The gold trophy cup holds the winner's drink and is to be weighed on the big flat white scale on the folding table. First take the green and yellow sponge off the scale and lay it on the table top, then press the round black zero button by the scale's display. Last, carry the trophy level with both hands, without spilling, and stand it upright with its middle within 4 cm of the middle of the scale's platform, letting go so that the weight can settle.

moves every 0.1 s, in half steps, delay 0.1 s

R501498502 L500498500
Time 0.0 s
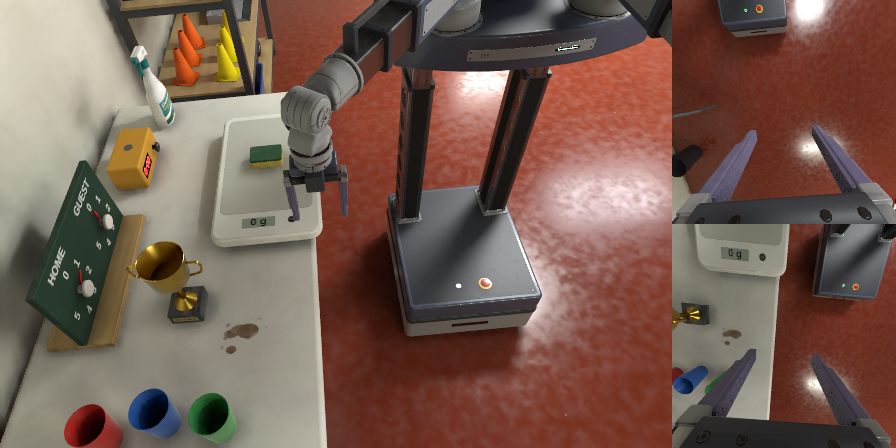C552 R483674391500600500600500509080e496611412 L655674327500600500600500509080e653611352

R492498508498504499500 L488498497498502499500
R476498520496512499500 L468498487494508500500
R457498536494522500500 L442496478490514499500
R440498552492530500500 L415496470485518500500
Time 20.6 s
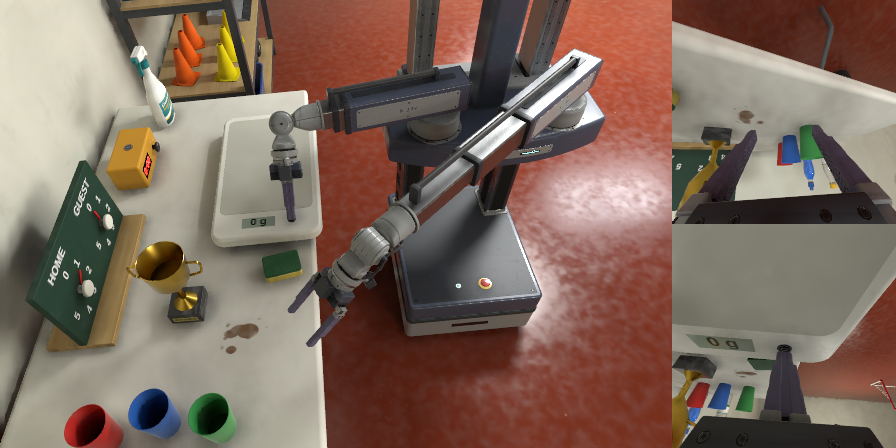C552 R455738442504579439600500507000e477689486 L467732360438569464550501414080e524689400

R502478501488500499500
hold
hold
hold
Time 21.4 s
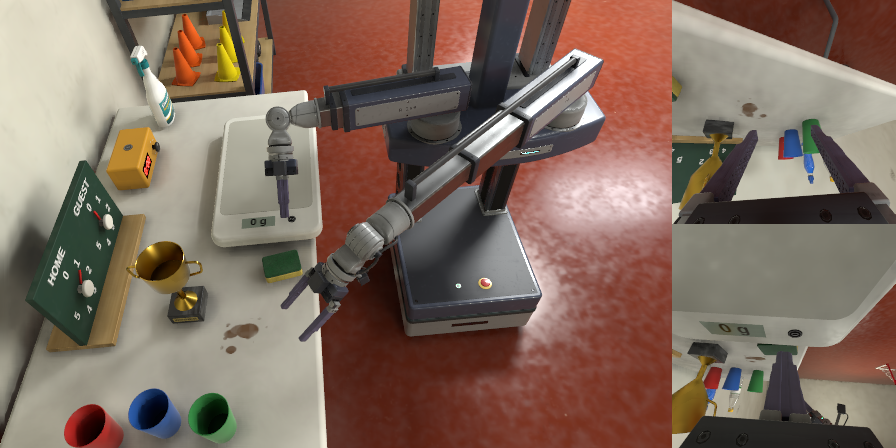C552 R450733438501571430600500501000e475689488 L461729363435565461552501415073e522689403

R424478437489526501540 L421446546488492528460
R420476436487528503540 L422442551488492528467
R420476438487528503533 L427440552488492528500
R420474438487528503500 L433436556488492530500
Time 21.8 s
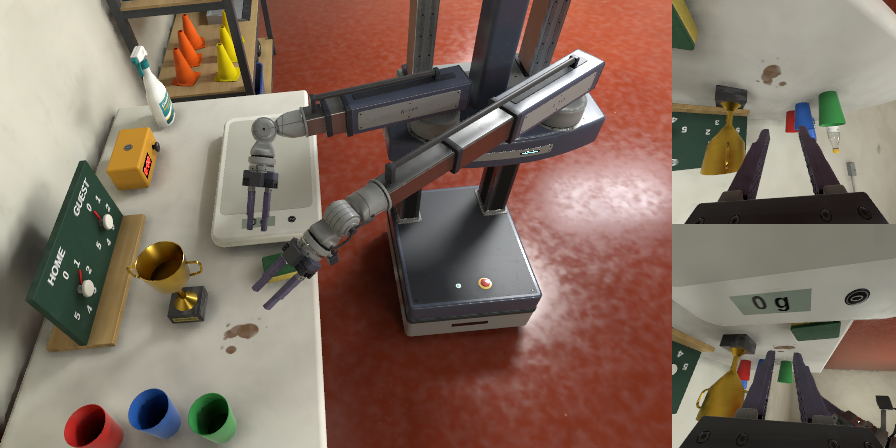C552 R431729423485564425598500480035e465689477 L442717375426545451557505418033e510689420

R418474438486530504500 L437432561486492529500
R419474440488530505500 L443432563486492529500
R427474449490528506500 L452436559487492525500
R436476455490524506500 L462442556489494524500
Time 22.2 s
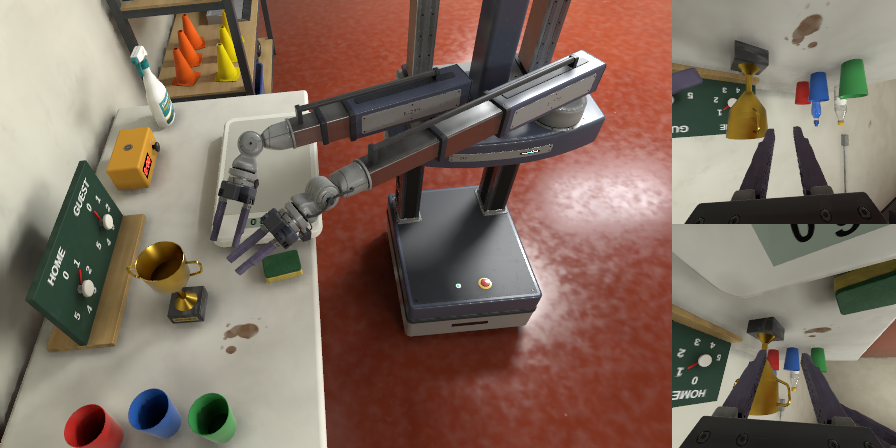C552 R416725412469558425592500462050e460689469 L431706386422527444560509421027e503689432

R452480464493518504500 L473452546490496520500
R466484474495514505500 L482462534494496515500
R483488487497508503500 L491476518495498509500
hold
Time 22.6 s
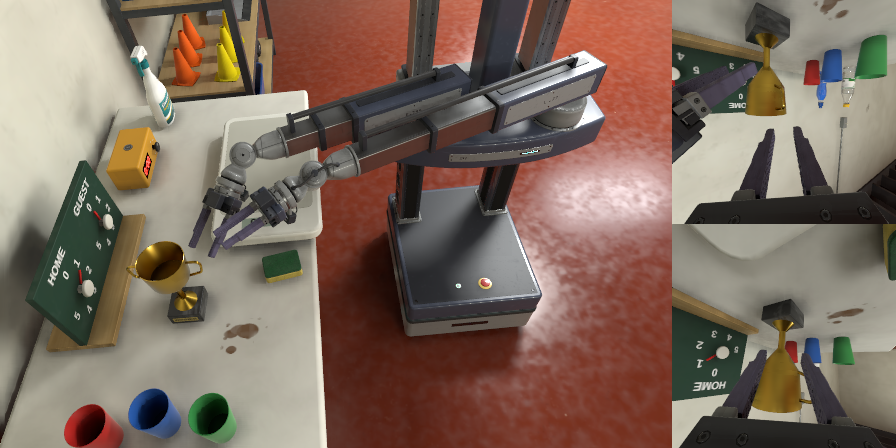C552 R406722405458553426587500451050e455689461 L425698395421514440561512422027e498689443

L502494499
hold
hold
R501506498e498508499 L502506499e498508499
R501522498e498524499 L502522499e498524499
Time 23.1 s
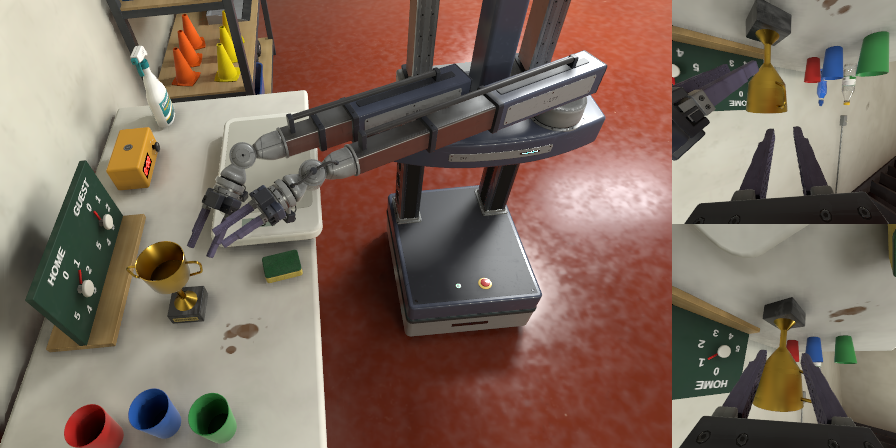C552 R406722405457553426587500450050e455689461 L425697395421513440561511422027e497689444

R502538499e498538499 L502538499e498538499
R502546501e498544499 L502548501e498544499
R502548501e499546498 L502550501e498546499
R502542501e498544499 L502544501e498544499
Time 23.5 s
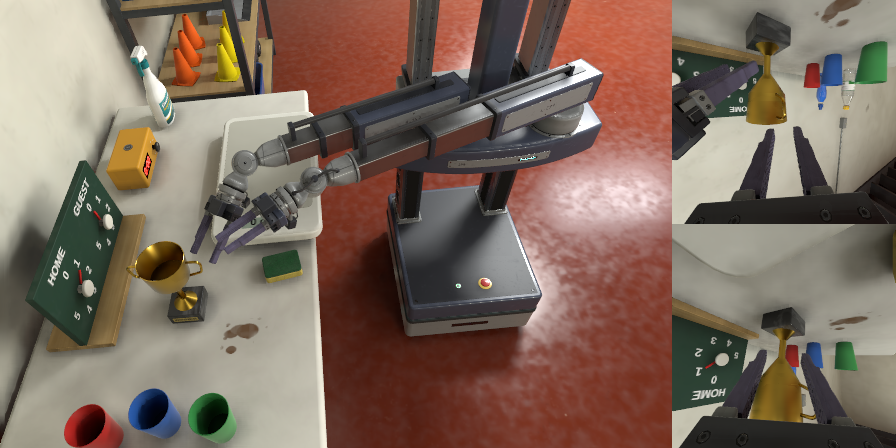C552 R406729405458553427587500450050e455696461 L425704395421513440561511422027e497696444

R502530499e500536500 L502530499e498536499
R501512498e498518499 L502512499e498518499
hold
hold
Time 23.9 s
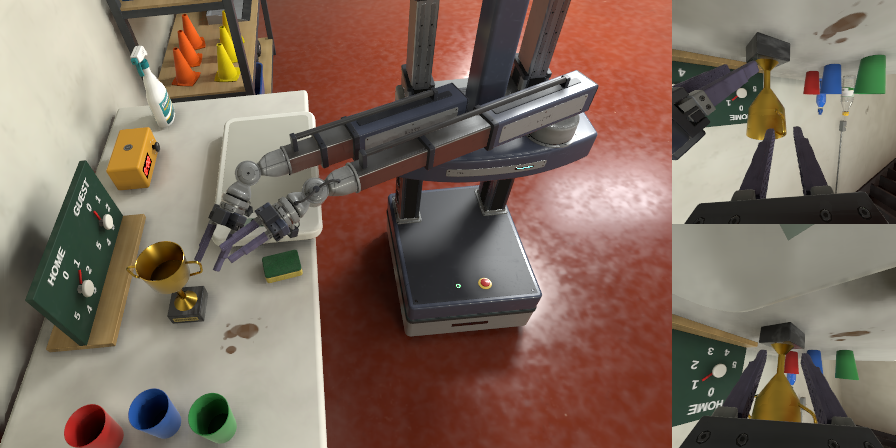C552 R405737405457553426587500450050e455703461 L425712395421513440561511422027e497703444

R502496501
hold
R501496498 L498496499
R490496483 L490496491
R481496466 L480498484
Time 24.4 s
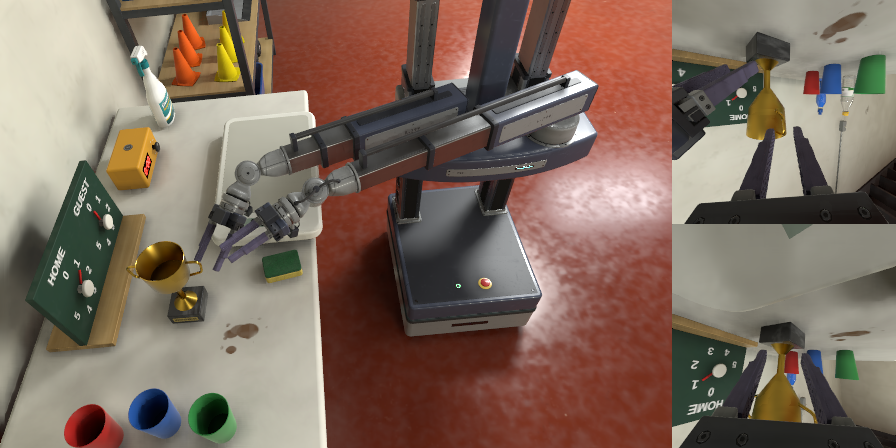C552 R405736405458553426587500450050e455703461 L425711395421513440561511422027e497703444

R470498452 L470498475
R467498445 L464498471
R467498441 L465498469
R469496441500500500500 L467496470500498500500
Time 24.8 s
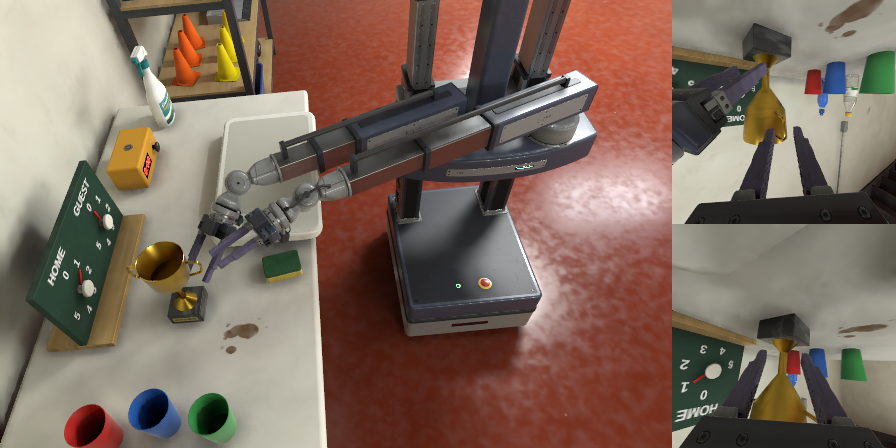C552 R399737395458553426587500450050e449703452 L419712391421513440561512422027e491703439

R477496450 L472496475
R482496462 L478496481
R489496472 L485496487
R493496481 L490496491
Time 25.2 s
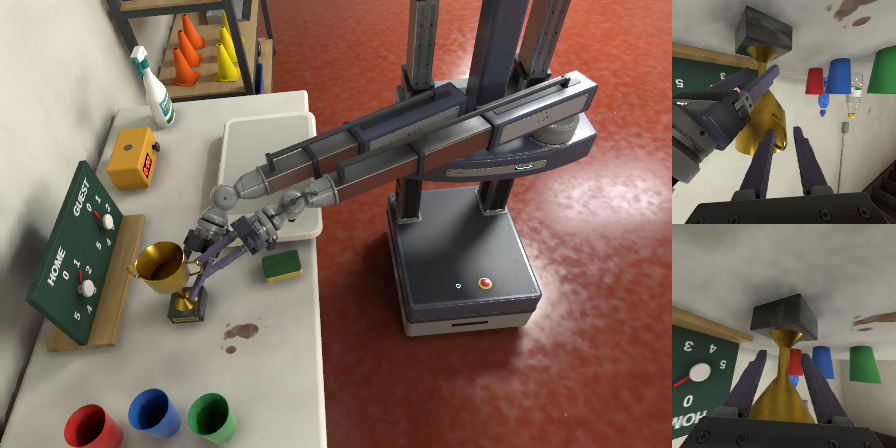C552 R394737385458553427587500450050e442703443 L412712386422513439562511422027e484703435

R496496491
hold
R502496501500500500460 L502496501500500500474
R502496501500500500460
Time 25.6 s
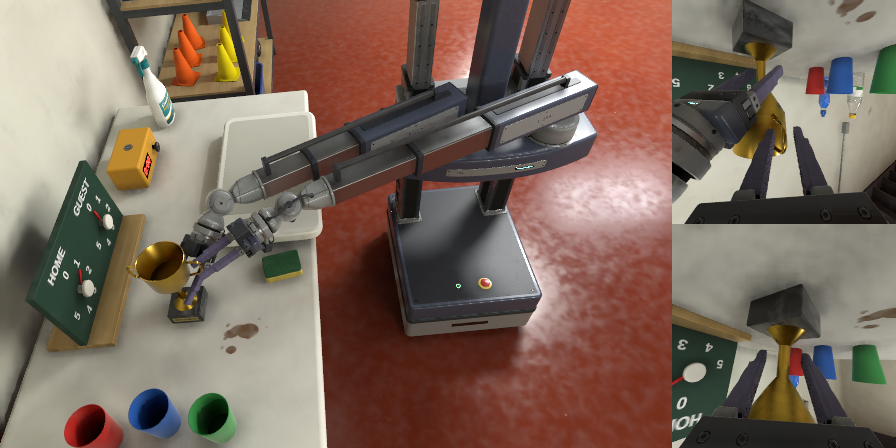C552 R392737382458553427587500450050e441703440 L411712384422513439562511422027e482703434

R502496501500500500460
hold
hold
R502496499500500500460
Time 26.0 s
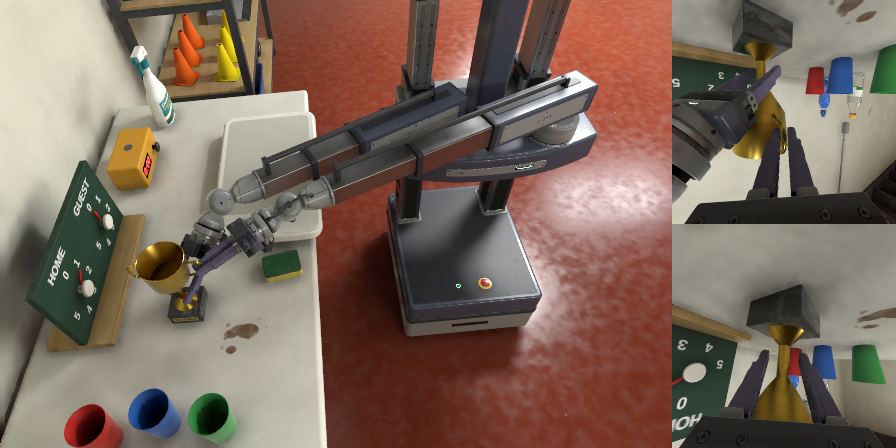C552 R392737382458553427587500450038e441703440 L410712384422513439562511422006e482703434

R501496498500500500467
L502496499500500500500
hold
hold
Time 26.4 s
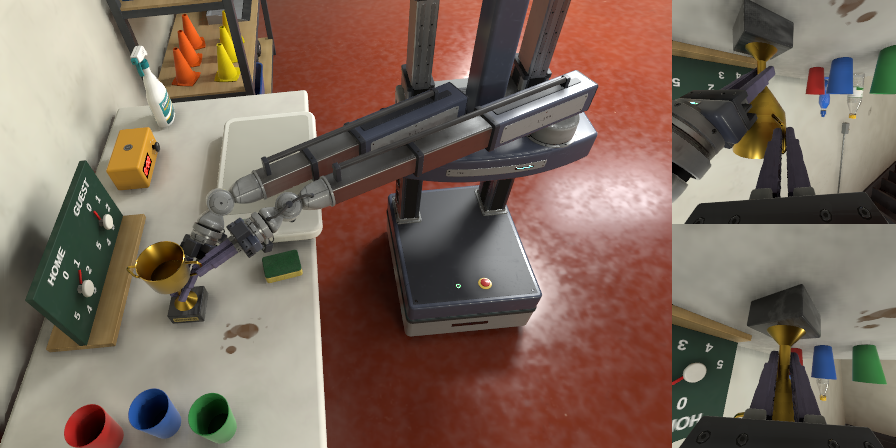C552 R392737382458553427587500450016e441703440 L411712384422513439562512422006e482703434

hold
hold
R502492501 L502492501
R502480501e498484499 L502480501e498484499
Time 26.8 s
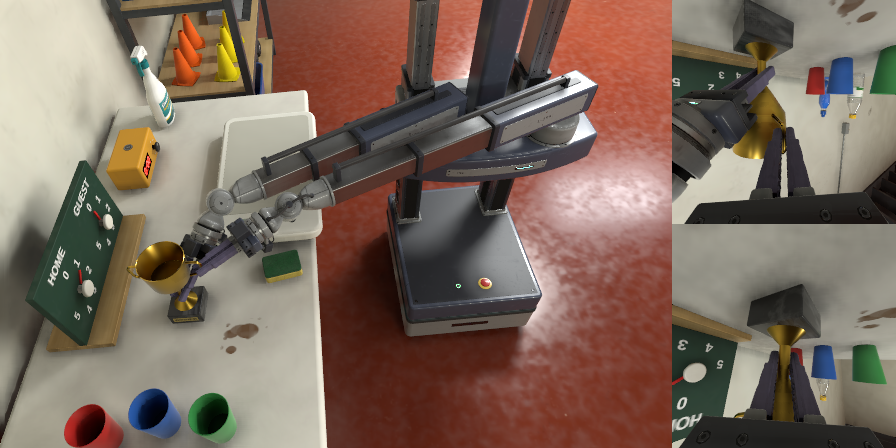C552 R392737382458553427587500450016e441703440 L411712384422513439562512422006e482703433

R502460501e498468499 L502462501e498468499
R504444501e499456502 L504446501e498456499
R504434501e503454505 L504438501e498454499
R503434503e502454507 L502438501e498454499
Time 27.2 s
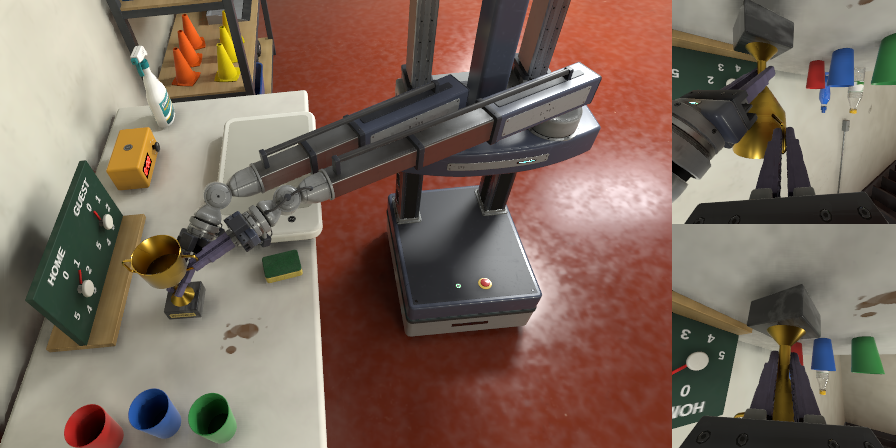C552 R392729382458553426587500450016e441697440 L411704384422513439562512422006e483697434

R501438502e501456504 L500440500e496456499
R502442501e499456502 L501444498e496456499
R504450501e498456499 L502454499e497456497
R504468501e497468497 L502470499e497468497
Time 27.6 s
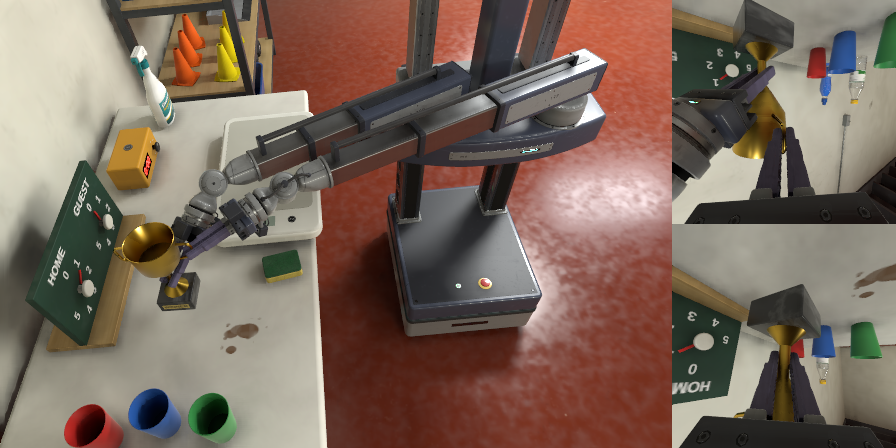C552 R392719382458552426587500450016e441687441 L410694384421512439562512422006e483687434

R504484501
hold
hold
hold
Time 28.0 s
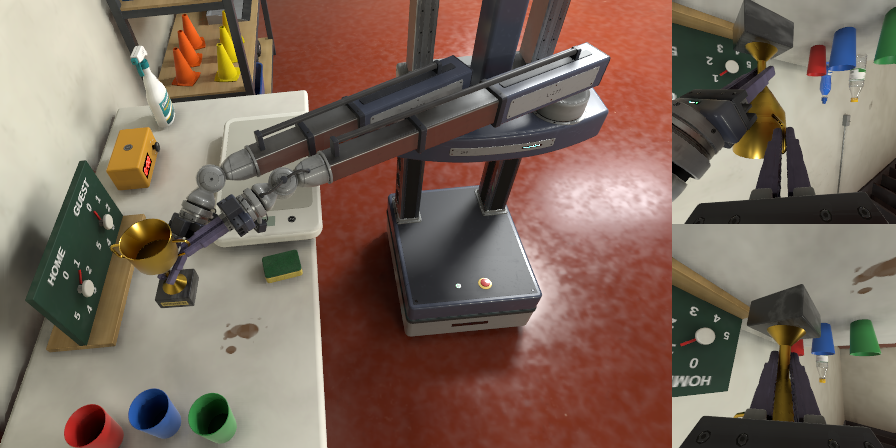C552 R392717382458553426587500450016e441683440 L411692384422513439562512422006e483683433

R503494503
R502494509500504500500 L502498507500504500500
R501494519500508500500 L500498515500508500500
R500492531500512500500 L500498523501512498500
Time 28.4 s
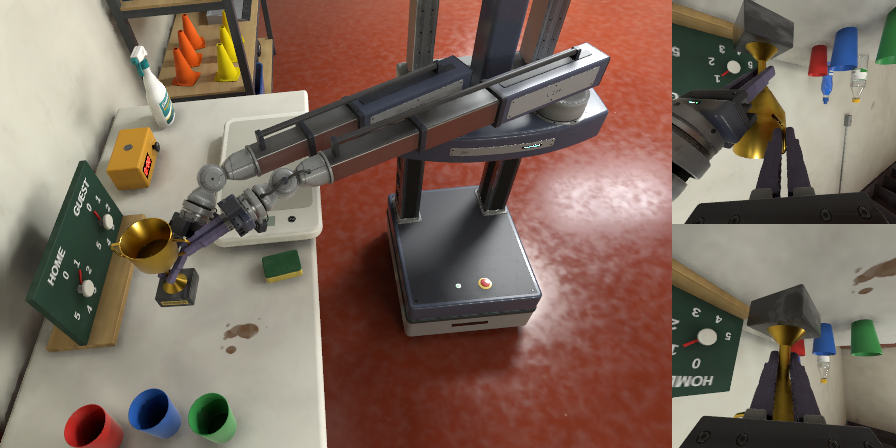C552 R392717383456553427586500449016e441683441 L410692385420513441560512421006e483683433

R499492539500514500500 L498498529500514500500
R499492539500516500500 L498498529500514500500
R499492533498514499500 L497496524498514499500
R500492529498512499500 L498496520498512499500
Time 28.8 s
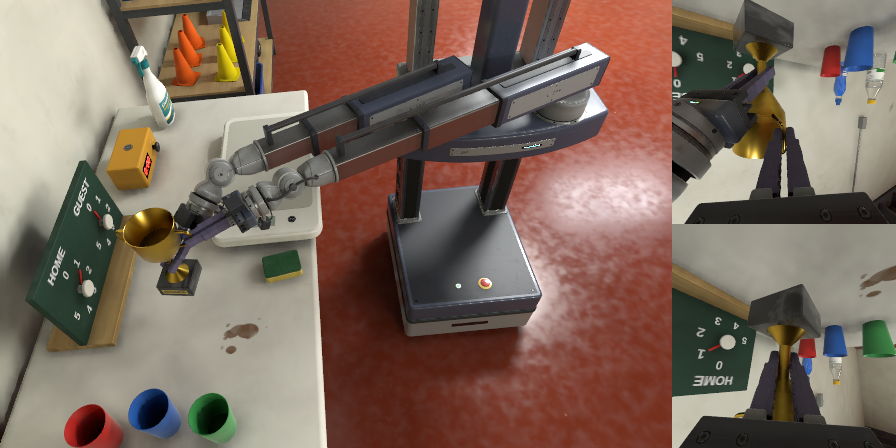C552 R391717391448553433579500439016e446683445 L410692391414513450551512415006e486683434

R501494527500510500500 L499498518500512500500
R503494526500510500500 L499498518500512500500
R501494525500510500500 L499498518498512499500
R502492530500510500500 L498498520498512499500
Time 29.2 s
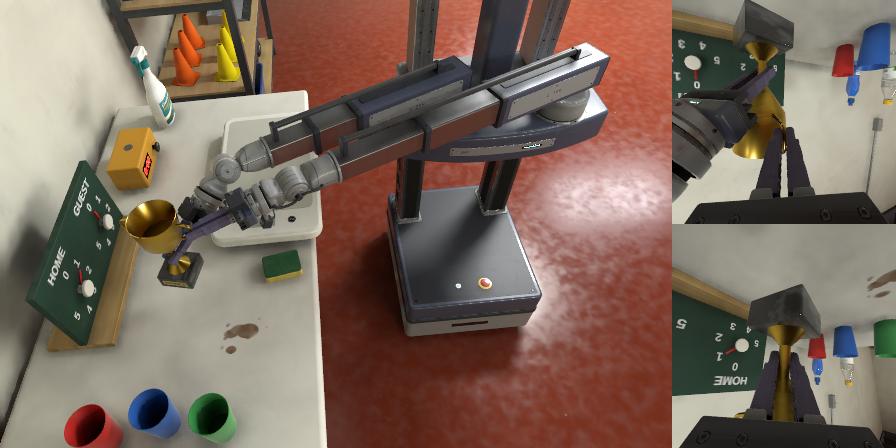C552 R391717396443553437574500433016e448683447 L409692395411513457545513411006e488683433

R501494534500514500500 L497498524500514500500
R501492542500516500500 L498498531500518500500
R501492550498520499500 L496498536498522499500
R502492561498524499500 L496498545498526499500
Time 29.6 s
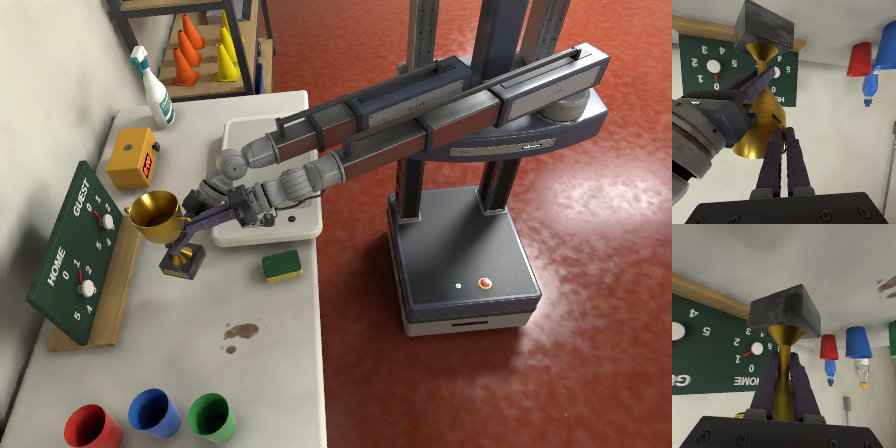C552 R390717404437553444566500425016e452683450 L408692400406513467534513407006e489683433

R502492567500528500500 L495496548500528500500
R503492571500530500500 L494498552500530500500
R505492572499530502500 L496498553500530500500
R507492571499528502500 L496496553499530502500
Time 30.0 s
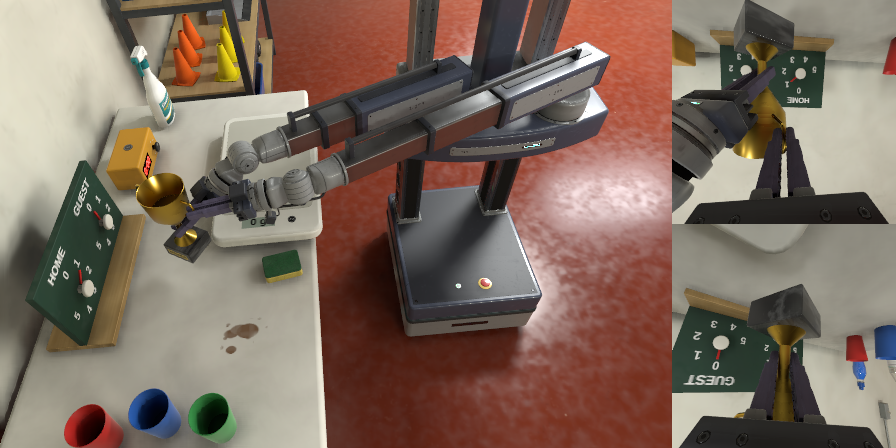C552 R390717418427554459549500413016e458683455 L407692411402513488514512402006e491683431

R509492571499528502500 L498496553499530502500
R512494570499530502500 L498496553498530501500
R512494568500530500500 L498496551498530499500
R515492566500528500500 L500496552500530500500
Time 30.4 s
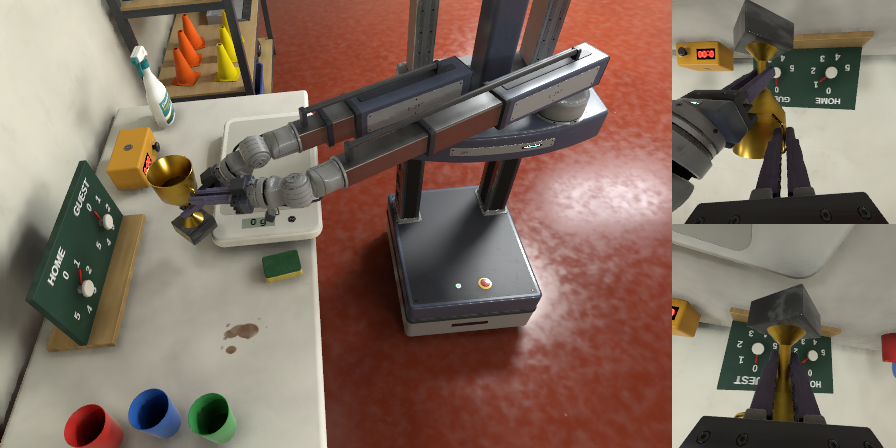C552 R391717435418553478526500403016e465683460 L406692424402513512489512401006e490683428

R519494567500528500500 L502496552500530500500
R521492566500530500500 L504496553500530500500
R522494564499530502500 L504498553500530500500
R524494565499530502500 L506498554499530502500
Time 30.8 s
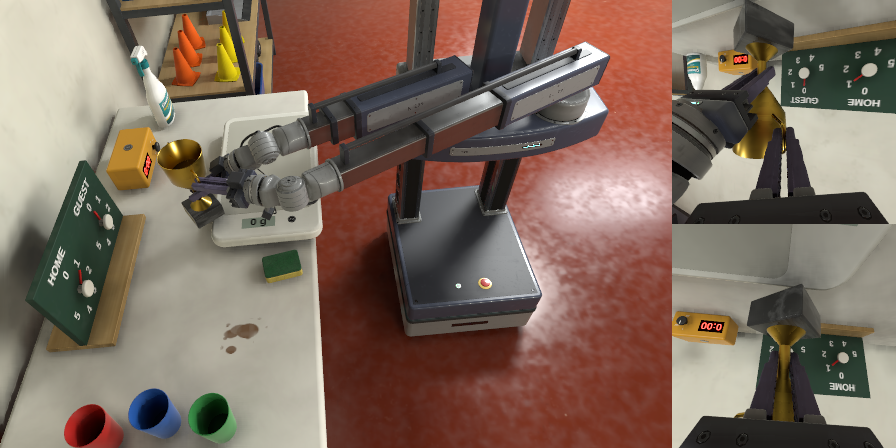C552 R394717448416554494507500400016e469683462 L406692433406513531471512405006e488683427

R525494565499528502500 L508498554500530500500
R530494564500528500500 L510498555500530500500
R532492563500528500500 L510496555500530500500
R533492561500528500500 L512496555500530500500
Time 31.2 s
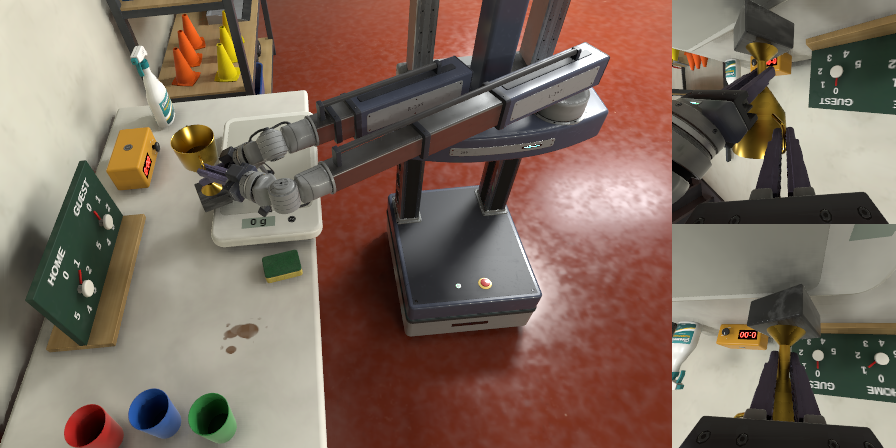C552 R399717461416553513485500401016e474683464 L408692445415513551450512414006e484683425

R535494562500530500500 L514498556500530500500
R537494560500530500500 L515498556500528500500
R539492561502530501500 L517498557500530500500
R539492561502528501500 L519496557500530500500
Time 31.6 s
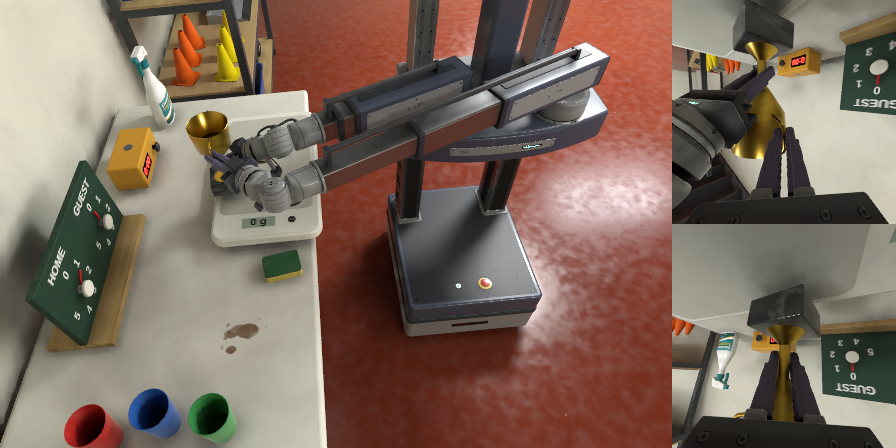C552 R406717475421554531463500407016e478683466 L411692457428513568433512427006e479683426

R540492559502528501500 L519498557500530500500
R542494557500530500500 L521498558500530500500
R544494558500530500500 L523498560500530500500
R544492558500528500500 L523496560499530502500
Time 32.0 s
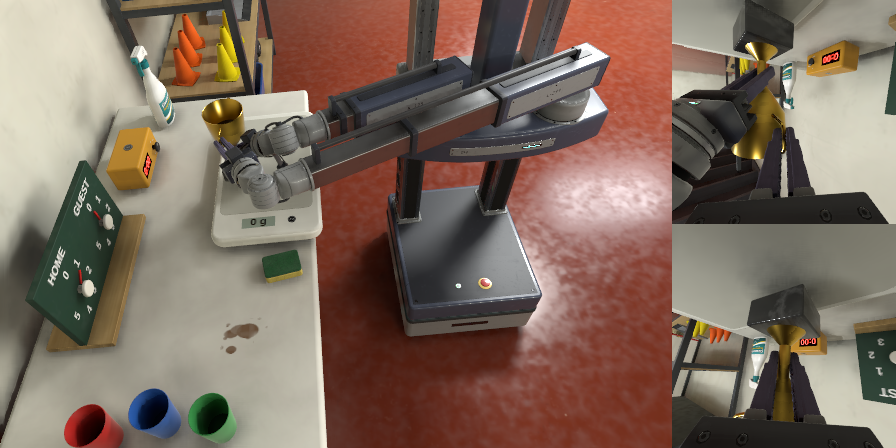C552 R415717489432553550441500419016e481683469 L415692471448513584417513446006e471683429

R545492556502528501500 L523496558499528502500
R540492549502526501500 L522498554500526500500
R536494541502522501500 L520498547500522500500
R527494530502516501500 L516498533500516500500
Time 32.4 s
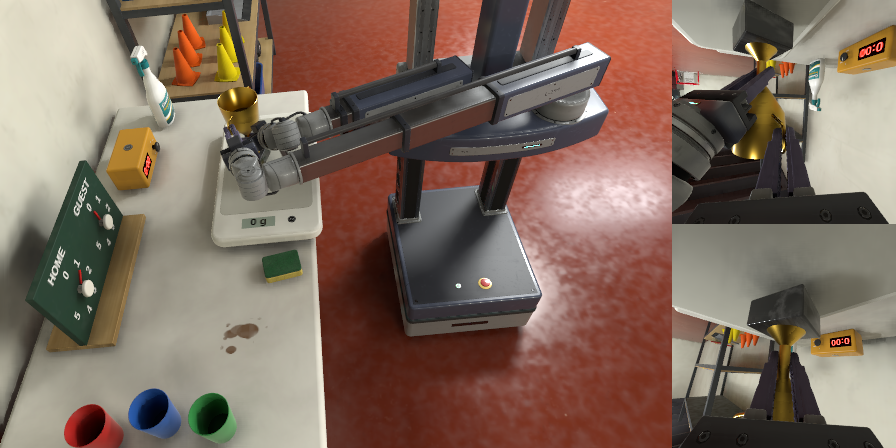C552 R422717499441554561428500430016e482683471 L419692481463513592409513462006e466683433

R518494517502510501500 L511498522500510500500
hold
hold
hold
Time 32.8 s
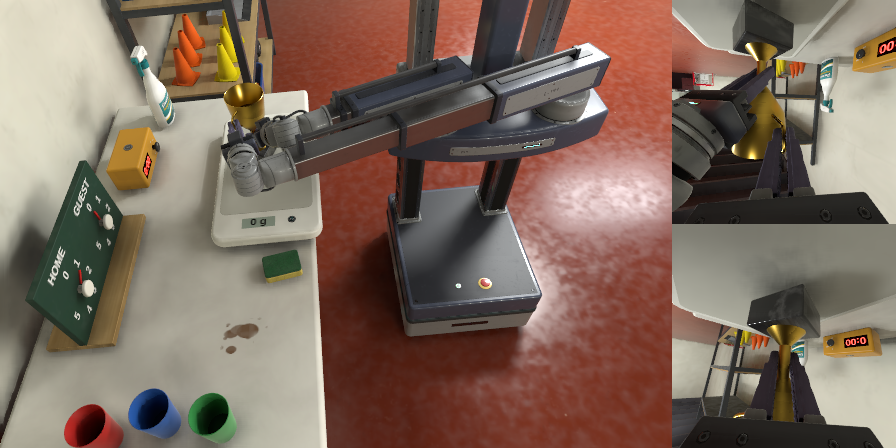C552 R425717503445554564424500435016e483683473 L421692485469513594406513468006e463683436

R502498499e502508499 L502502501e499508502
R502510499e502520499 L502514501e499520502
R502522499e501532498 L502526501e498532501
R502526499e501534498 L502530501e498534501
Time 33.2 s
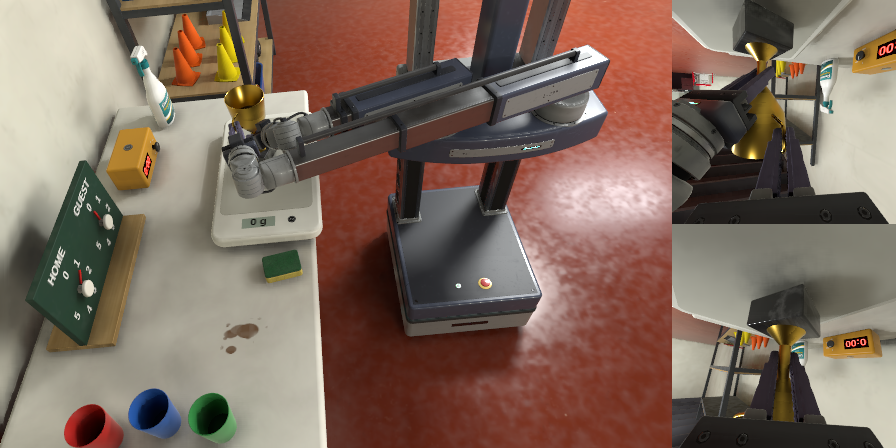C552 R425719503445554564424500435016e483684473 L421694485469513594406513467006e464684436

R502516499e501524498 L502520501e498524501
hold
hold
hold
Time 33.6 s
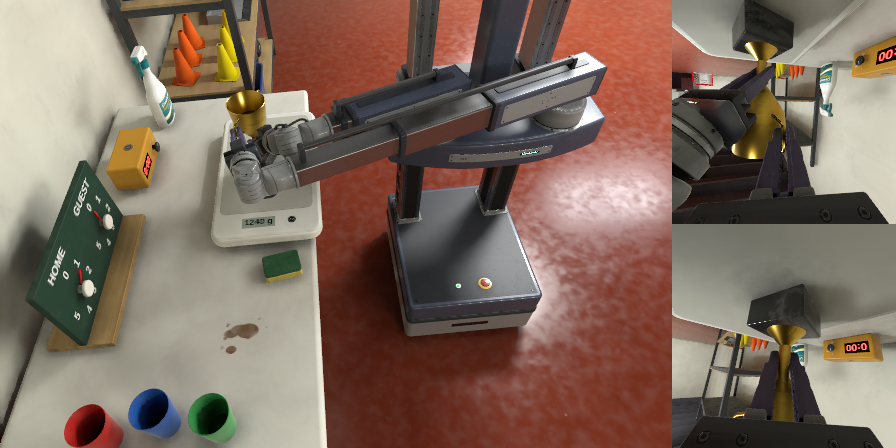C552 R425723503445553565424500435016e482689473 L421698485469513594406513467006e463689436

L502496499500500500500
hold
hold
hold
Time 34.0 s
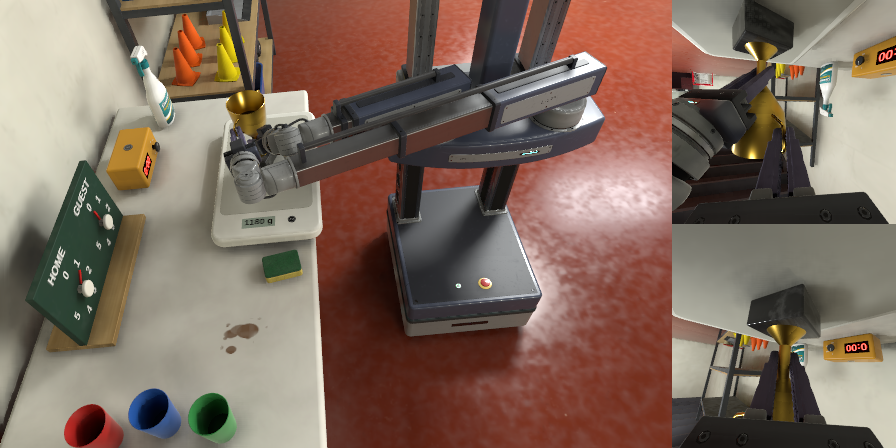C552 R425723503445553565424500435016e483689473 L421698485469513594406513467006e463689436

hold
hold
hold
hold
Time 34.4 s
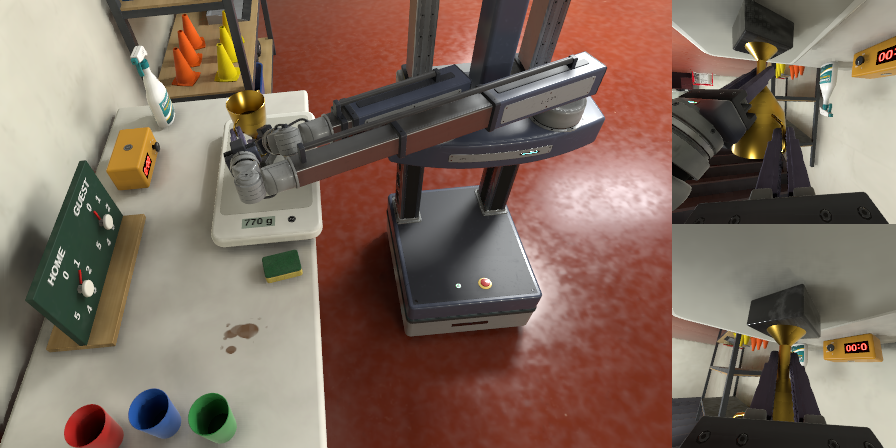C552 R425723503445553565424500435016e483689473 L421698485469513594406513467006e463689436

R502496499500500500535 L502496499500500500521
hold
hold
hold
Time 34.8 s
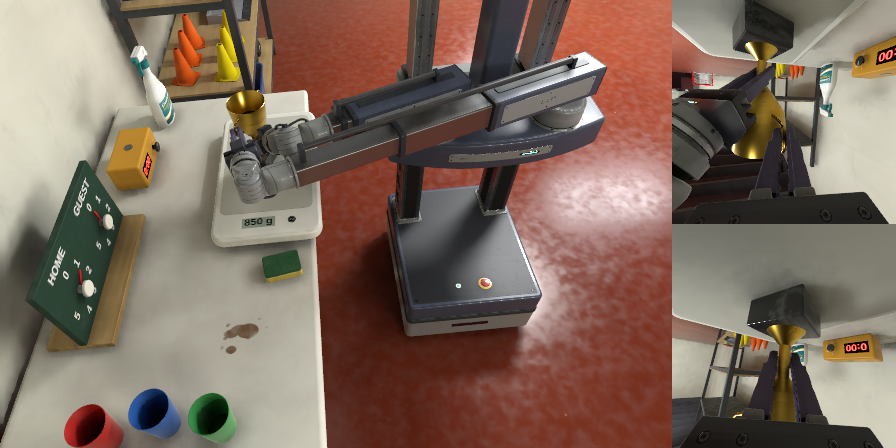C552 R425723503445553565424500435027e483689473 L421698485469513594406513467015e463689436

hold
hold
hold
hold
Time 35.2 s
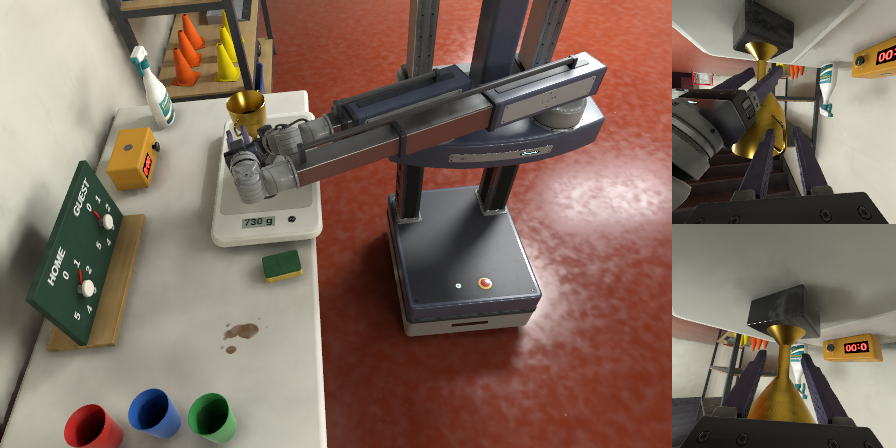C552 R425723503445553565424500435051e483689473 L421698485469513594406513467027e464689436

R502496499 L502496499
R506496493 L505498491
R512496487500502500500 L510498480499500502500
R520496479500504500500 L514498464
R527498470500506500500 L518498451500498500500
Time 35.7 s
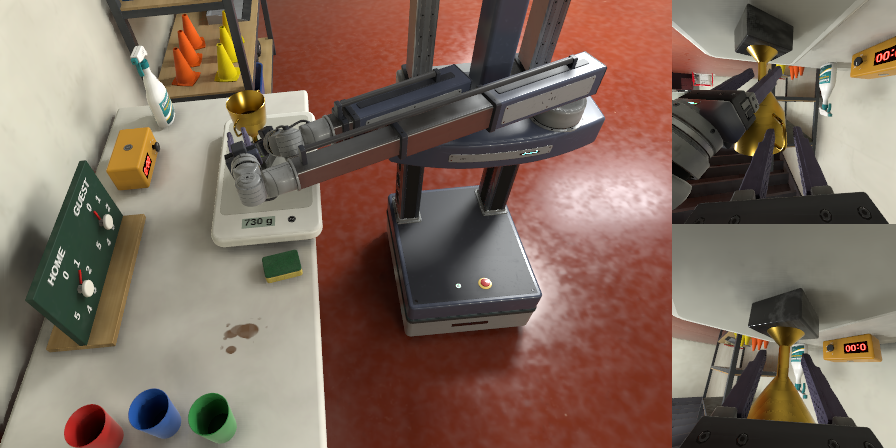C552 R426723501446553565423500436051e483689471 L422698482469513594406512467027e464689434

R532498461 L524498436500496500500
R536496454500504500500 L528496429500496500500
R538496452500504500500 L529496425500496500500
R536498452 L531496428500496500500
